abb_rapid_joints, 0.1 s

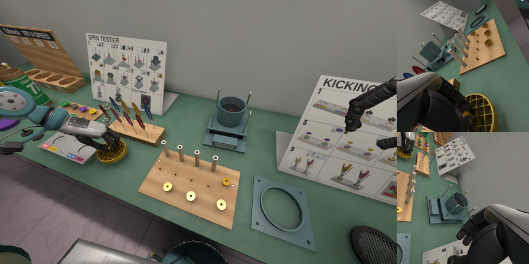R joints 130 77 -77 129 108 -79 18, 420 -247 252, 0 0 -100, 76 65 0, 30, tips 15 25 124, 21 69 125, 4 69 125. L joints 99 100 -91 119 120 -58 -57, 398 367 51, 2 -4 -100, -41 91 -4, 6, tips 16 -37 124, 21 -58 125, 4 -58 125. Torso joints 159. Base. Head 12 49. Camera 213 16 427, 64 13 -76, 21 -98 0
T_ROB_R: MoveAbsJ [130.0,76.8,-76.6,129.3,107.9,-78.6,17.7], vmax, fine, tool0;
T_ROB_R: g_MoveTo 29.6;
T_ROB_R: Set_thumb [14.8,24.5,124.2];
T_ROB_R: Set_index [20.9,69.2,124.9];
T_ROB_R: Set_middle [3.5,69.1,125.0];
T_ROB_L: MoveAbsJ [99.4,99.6,-91.3,119.3,119.9,-57.6,-57.4], vmax, fine, tool0;
T_ROB_L: g_MoveTo 6.2;
T_ROB_L: Set_thumb [15.6,-36.8,123.8];
T_ROB_L: Set_index [21.5,-58.3,125.3];
T_ROB_L: Set_middle [4.0,-57.7,125.1];
Set_torso [159.3];
Set_base [0.0,0.0,0.0];
Set_head [11.8,49.2];

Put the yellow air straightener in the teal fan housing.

T_ROB_R: g_MoveTo 29.9;
T_ROB_R: Set_thumb [14.9,24.3,124.2];
T_ROB_L: MoveAbsJ [100.5,100.1,-88.7,119.7,120.6,-60.3,-55.6], vmax, fine, tool0;
T_ROB_L: g_MoveTo 0.0;
T_ROB_L: Set_thumb [16.2,-43.9,121.6];
T_ROB_L: Set_index [20.5,-54.8,123.9];
T_ROB_L: Set_middle [4.4,-55.3,123.9];
Set_base [0.0,-0.1,0.0];
